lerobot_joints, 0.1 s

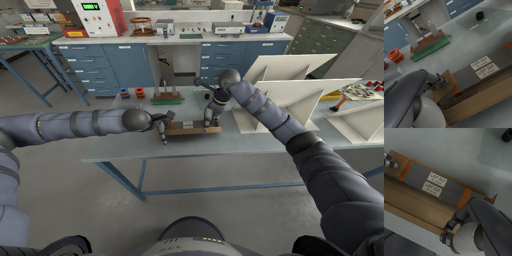R joints 63 24 -53 91 72 -103 62, 503 -59 86, -60 23 -77, 80 6 -60, 0, tips 15 42 124, 17 53 125, 7 45 63, -10 43 56, -22 41 51. L joints 85 49 -98 122 -136 68 -87, 512 124 52, 2 -20 -98, -100 -8 0, 96, tips 15 13 123, 21 -106 124, 4 -106 125, -12 -107 122, -28 -104 102. Torso joints 667. Base. Head 0 49. Camera 128 0 516, 66 0 -75, 0 -100 0
{"right_j1.pos": 63.4, "right_j2.pos": 24.4, "right_j3.pos": -53.3, "right_j4.pos": 91.4, "right_j5.pos": 72.0, "right_j6.pos": -102.8, "right_j7.pos": 61.7, "right_grip.pos": 0, "right_thumb_x.pos": 15.5, "right_thumb_y.pos": 41.8, "right_thumb_z.pos": 124.3, "right_index_x.pos": 16.5, "right_index_y.pos": 53.1, "right_index_z.pos": 125.1, "right_middle_x.pos": 6.6, "right_middle_y.pos": 44.9, "right_middle_z.pos": 63.1, "right_ring_x.pos": -10.0, "right_ring_y.pos": 42.8, "right_ring_z.pos": 55.9, "right_little_x.pos": -21.8, "right_little_y.pos": 41.5, "right_little_z.pos": 50.6, "left_j1.pos": 85.4, "left_j2.pos": 48.5, "left_j3.pos": -98.0, "left_j4.pos": 122.2, "left_j5.pos": -136.2, "left_j6.pos": 67.8, "left_j7.pos": -86.9, "left_grip.pos": 100, "left_thumb_x.pos": 15.3, "left_thumb_y.pos": 12.6, "left_thumb_z.pos": 122.6, "left_index_x.pos": 20.7, "left_index_y.pos": -105.7, "left_index_z.pos": 124.1, "left_middle_x.pos": 4.0, "left_middle_y.pos": -106.4, "left_middle_z.pos": 125.3, "left_ring_x.pos": -12.4, "left_ring_y.pos": -107.1, "left_ring_z.pos": 121.6, "left_little_x.pos": -27.7, "left_little_y.pos": -104.0, "left_little_z.pos": 102.4, "t1.pos": 667.2, "forward.pos": 0.0, "left.pos": 0.0, "turn_left.pos": 0.0, "pan.pos": 0.0, "tilt.pos": 48.7}

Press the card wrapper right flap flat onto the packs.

{"right_j1.pos": 63.3, "right_j2.pos": 24.3, "right_j3.pos": -53.3, "right_j4.pos": 91.3, "right_j5.pos": 71.9, "right_j6.pos": -102.6, "right_j7.pos": 61.6, "right_grip.pos": 0, "right_thumb_x.pos": 18.0, "right_thumb_y.pos": 58.7, "right_thumb_z.pos": 117.4, "right_index_x.pos": 19.4, "right_index_y.pos": 37.6, "right_index_z.pos": 118.1, "right_middle_x.pos": 6.6, "right_middle_y.pos": 44.9, "right_middle_z.pos": 63.0, "right_ring_x.pos": -10.1, "right_ring_y.pos": 43.1, "right_ring_z.pos": 55.7, "right_little_x.pos": -21.4, "right_little_y.pos": 41.5, "right_little_z.pos": 50.6, "left_j1.pos": 84.1, "left_j2.pos": 47.8, "left_j3.pos": -97.9, "left_j4.pos": 121.2, "left_j5.pos": -137.3, "left_j6.pos": 67.3, "left_j7.pos": -86.8, "left_grip.pos": 100, "left_thumb_x.pos": 15.4, "left_thumb_y.pos": 12.6, "left_thumb_z.pos": 122.6, "left_index_x.pos": 20.8, "left_index_y.pos": -105.8, "left_index_z.pos": 124.6, "left_middle_x.pos": 4.0, "left_middle_y.pos": -106.6, "left_middle_z.pos": 125.3, "left_ring_x.pos": -12.4, "left_ring_y.pos": -107.2, "left_ring_z.pos": 121.4, "left_little_x.pos": -27.6, "left_little_y.pos": -104.1, "left_little_z.pos": 102.5, "t1.pos": 667.7, "forward.pos": 0.0, "left.pos": 0.0, "turn_left.pos": 0.0, "pan.pos": 0.0, "tilt.pos": 48.7}
